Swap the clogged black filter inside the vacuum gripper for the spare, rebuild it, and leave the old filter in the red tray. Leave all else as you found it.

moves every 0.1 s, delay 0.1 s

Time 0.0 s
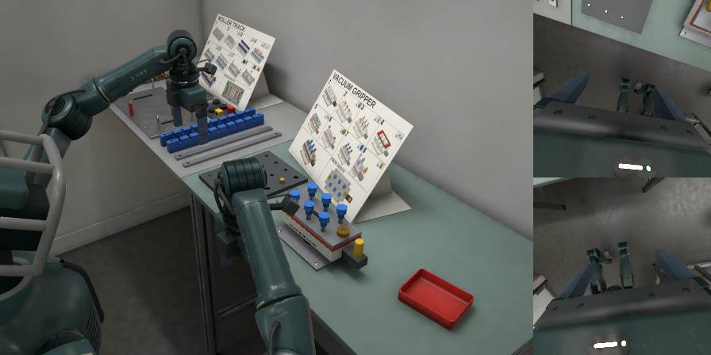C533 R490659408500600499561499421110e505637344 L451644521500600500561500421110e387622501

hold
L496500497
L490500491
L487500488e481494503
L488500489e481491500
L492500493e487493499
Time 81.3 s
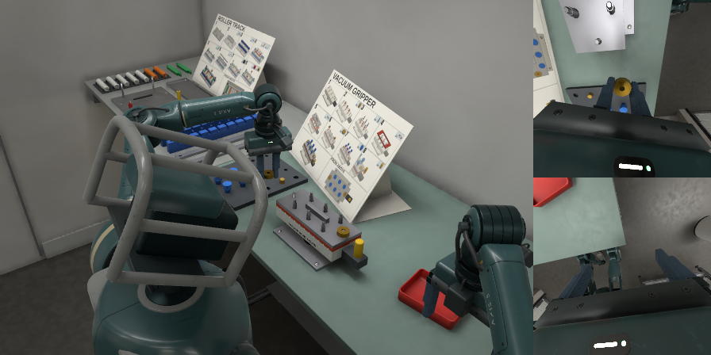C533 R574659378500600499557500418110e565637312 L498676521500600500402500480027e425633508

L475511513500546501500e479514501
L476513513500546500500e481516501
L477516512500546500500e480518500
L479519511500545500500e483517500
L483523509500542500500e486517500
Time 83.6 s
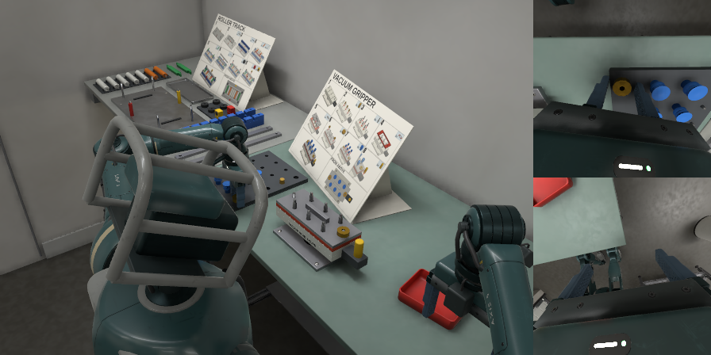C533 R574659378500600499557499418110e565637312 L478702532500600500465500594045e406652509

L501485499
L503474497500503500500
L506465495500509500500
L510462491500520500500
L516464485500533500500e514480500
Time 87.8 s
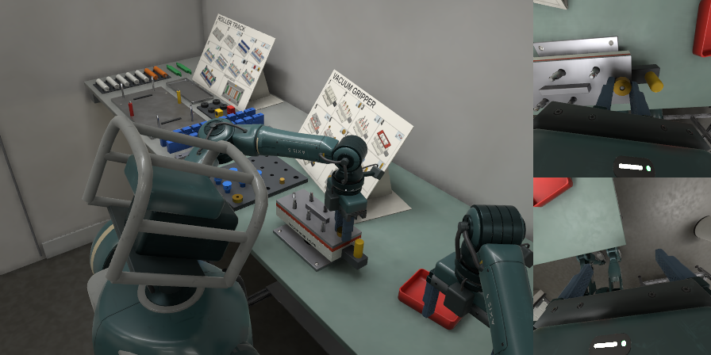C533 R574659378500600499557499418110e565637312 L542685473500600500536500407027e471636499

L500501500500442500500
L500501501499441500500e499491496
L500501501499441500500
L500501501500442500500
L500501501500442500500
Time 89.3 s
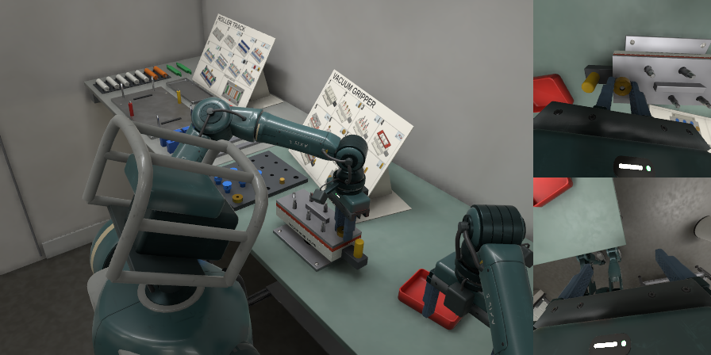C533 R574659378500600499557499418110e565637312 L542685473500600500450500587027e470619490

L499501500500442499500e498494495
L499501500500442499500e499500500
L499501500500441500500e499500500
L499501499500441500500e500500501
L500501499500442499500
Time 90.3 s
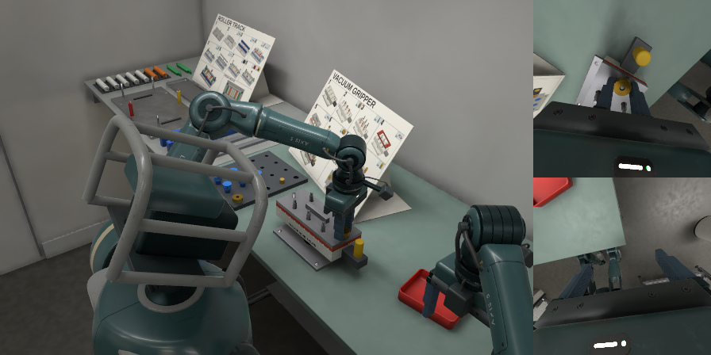C533 R574659378500600499557499418110e565637312 L542685473499600500439500420027e470613484

L500500500500506500515
L500500500500514500511
L500500500500531499500
L500500500500547499500
L500500500500553500500
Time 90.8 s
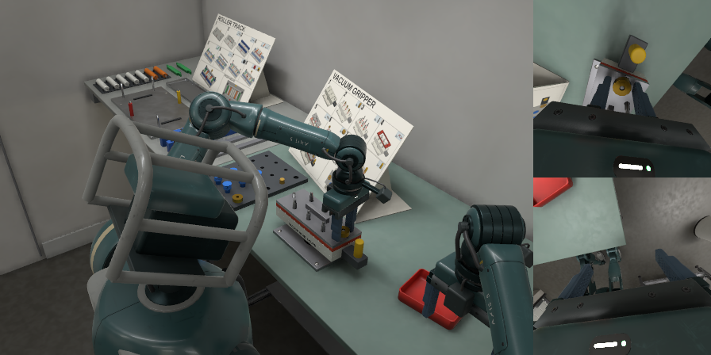C533 R574659378500600499557500418110e565637312 L542685473500600500422500437038e469614486

L501500500500554500500
L500500500500555500500
L500500500500555500500e501510507
L500500500500554500500
L500500500501555500500
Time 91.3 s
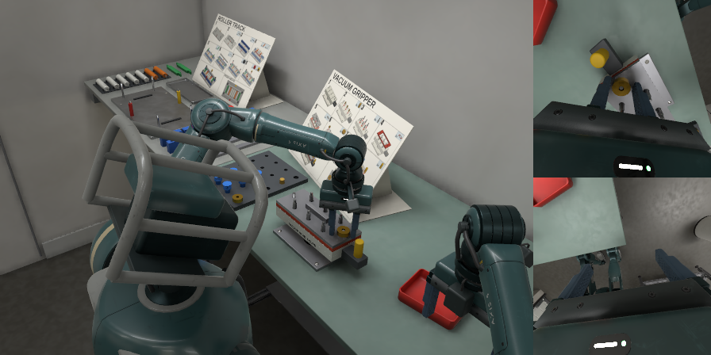C533 R574659378500600499557499418110e565637312 L542685473500600500406500534038e469621492

L500500500501555500500
L500501500500554500500
L500501500500554500500e501509505
L500500500500555500500
L500500499500555501500
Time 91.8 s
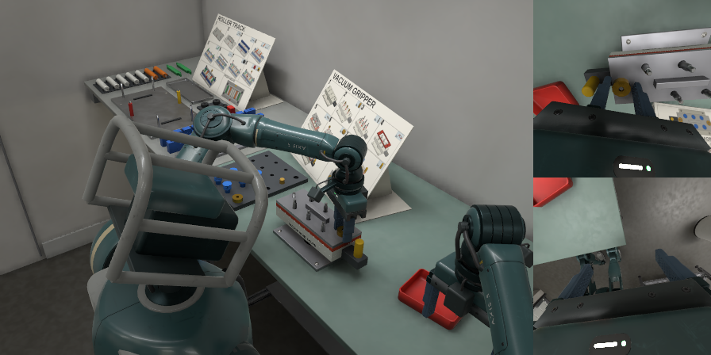C533 R574659378500600499557499418110e565637312 L542685473500600500482500598038e470627495

L500500500500555500500
L500500500500554500500e501507503
L500500500500555500500
L500500500500554500500
L500500500500554500500
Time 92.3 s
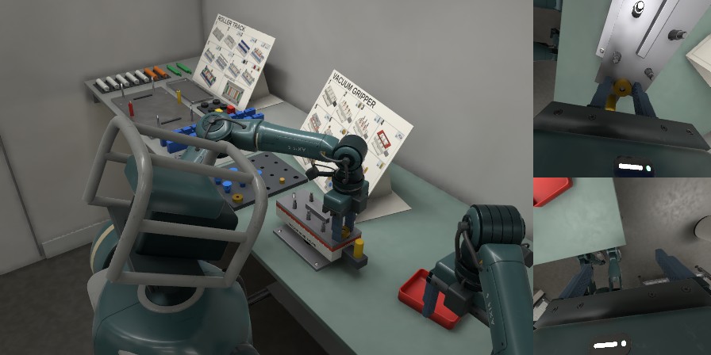C533 R574659378500600499557499418110e565637312 L542685473500600500576500565038e471632497

L500501500501555500500e502506502
L500500500501555500500
L500500500500554500500
L500500500500554501500
L500500500500555501500
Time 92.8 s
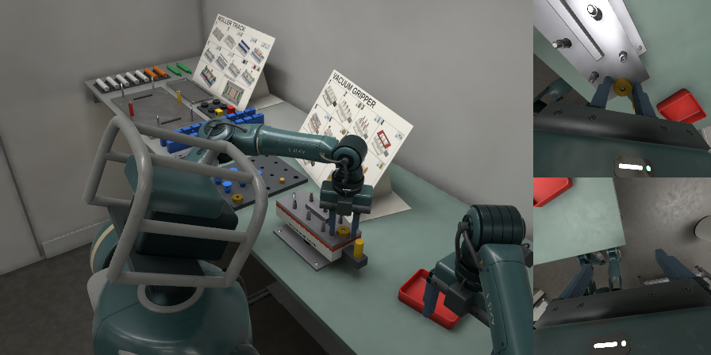C533 R574659378500600499557499418110e565637312 L542685473500600500595500469038e472637499

L500500499500555500500e501504501
L500501500500554500500
L500500500500550500500
L500500500500532500500
L500500500500511500500
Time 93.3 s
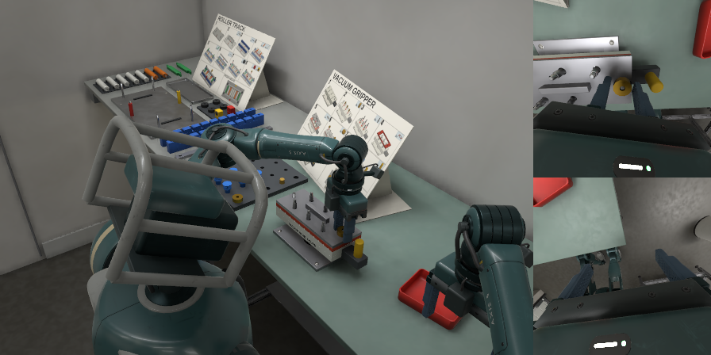C533 R574659378500600499557499418110e565637312 L542685473500600500523500403038e472640500

hold
hold
L500500500500494500482
L500500500500485500500
L500500500500468500500
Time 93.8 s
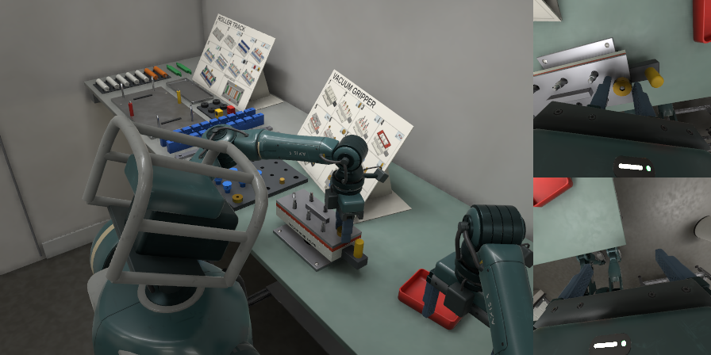C533 R574659378500600499557499418110e565637312 L542685473500600500517500401035e473641500

L500500500500451500500e498492498
L500500500500443500500
L500500501500441500500
L500500501500441500500
L500500501500441500490e498490497
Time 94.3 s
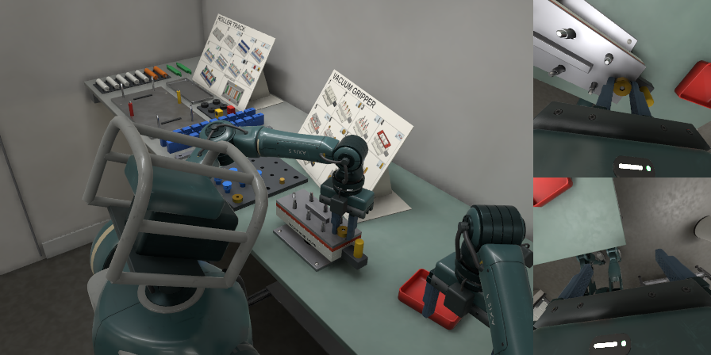C533 R574659378500600499557499418110e565637312 L542685473500600500586500450027e472637499

L499500501500441500500
L499500501500441500500
L499500501500442500500
L499500501500441500500e498489496
L499500501500440500500
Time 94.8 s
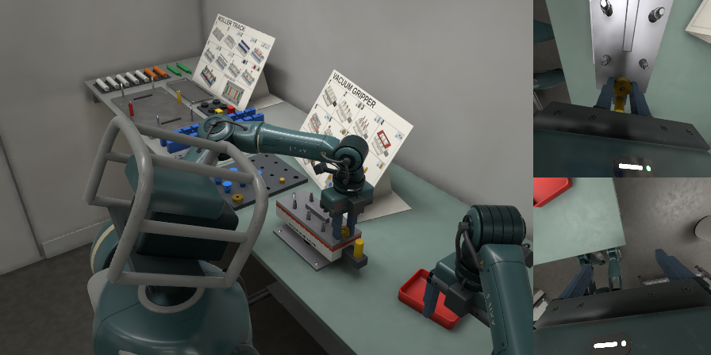C533 R574659378500600499557500418110e565637312 L542685473500600500583500555027e471633498

L499500501500441499500
L499500501500441499500
L499500501500442500500e497488495
L499500500500441500500
L499500500500442500500
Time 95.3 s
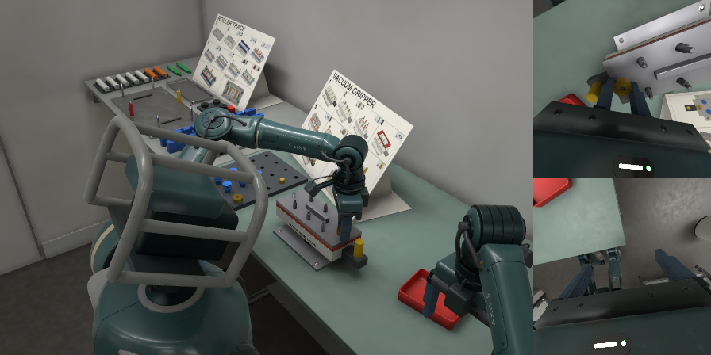C533 R574659378500600499557500418110e565637312 L542685473500600500486500599027e470627495

L499500500500441500500
L499500500500441500500e497487492
L499500500500441500500
L499500500500441499500
L499500500500441499500
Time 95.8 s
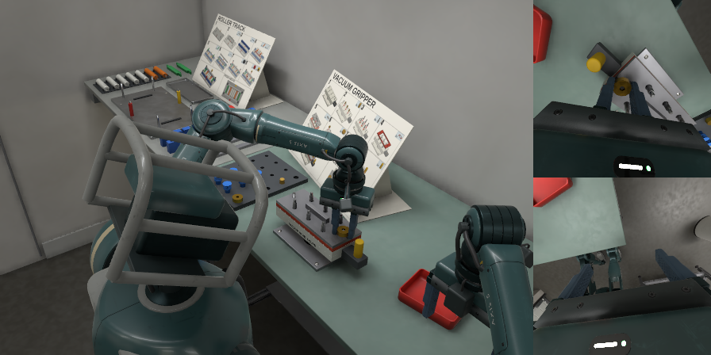C533 R574659378500600499557500418110e565637312 L542685473499600500405499531027e470621491

L499500500500441500500e498486489
L499500500500441500500
L499500500500445499500
L500500500500466499500
L500500500500489500500
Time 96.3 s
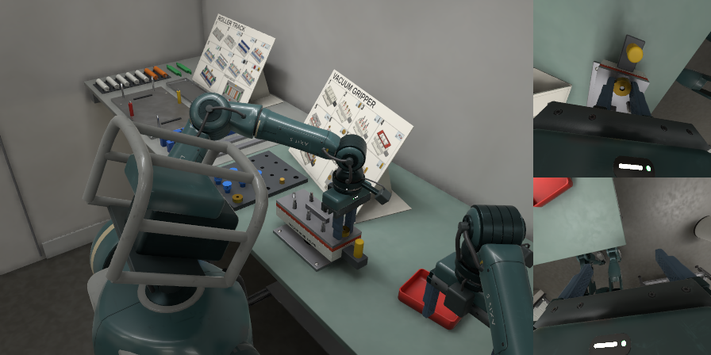C533 R574659378500600499557499418110e565637312 L542685473500600500429500429027e469614485

L500500500500498500500
hold
L500500500500501500514
L500500500500506500511
L500500500500514500500
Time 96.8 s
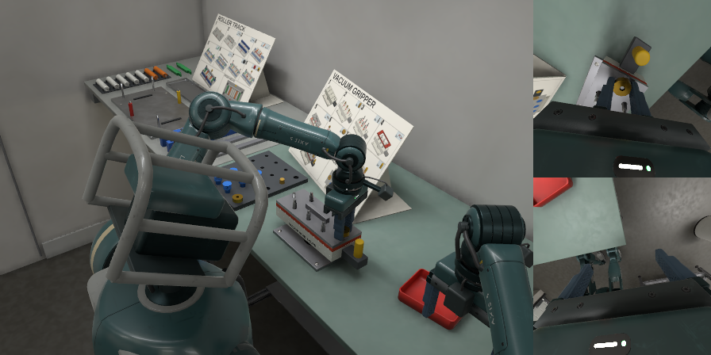C533 R574659378500600499557499418110e565637312 L542685473500600500436500423030e470614485

L500500500500530500500
L500500500500546500500
L500500500500553500500
L500500500500555500500e500510508
L500500500500554500500
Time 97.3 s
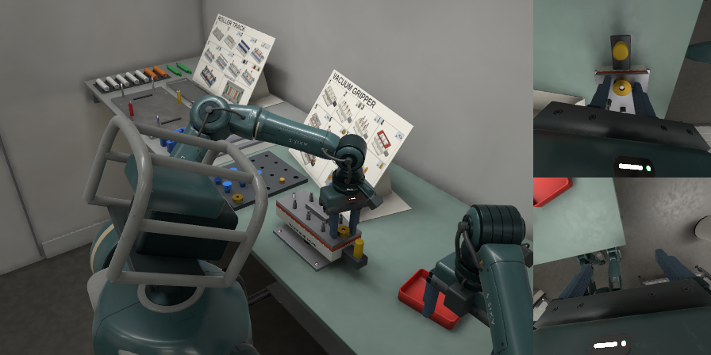C533 R574659378500600499557499418110e565637312 L542685473500600500403500477038e469618489

L500500500500555500500
L500500501500554500500
L500501500500554500500
L500501500500555500500e501509506
L500500500500554500500
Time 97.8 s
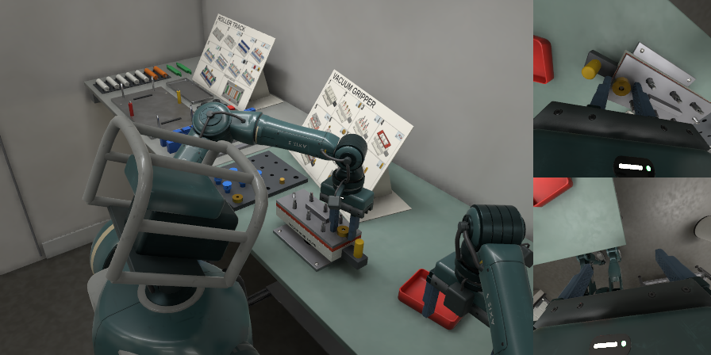C533 R574659378500600499557499418110e565637312 L542685473500600500431500572038e470625494

L500500500500555500500
L500500500500555500500
L500500500500554500500
L500500500500554500500e501507503
L500500500500555500500
